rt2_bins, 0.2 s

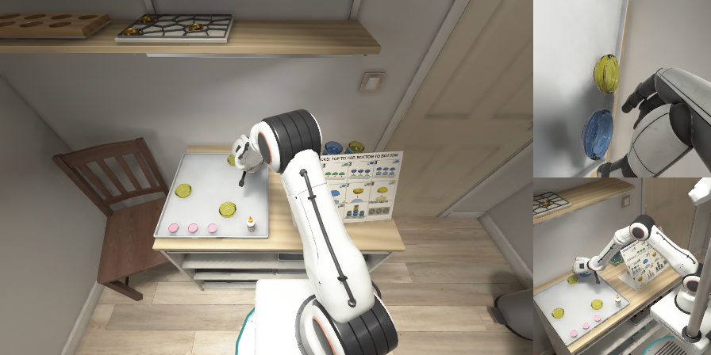R 794 222 64, 57 -46 -68, 62 78 0, 66, tips 22 7 177, 22 126 178, 9 62 106, -14 57 94, -30 55 85. Base. Head 0 50. Camera 19 158 828, 64 0 -77, 0 -100 0

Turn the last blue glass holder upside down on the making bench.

0 127 128 125 128 128 128 132 128 128 128 128 128 128 128 128 128 128 128 128 128 128 128 128 128 128 128 128
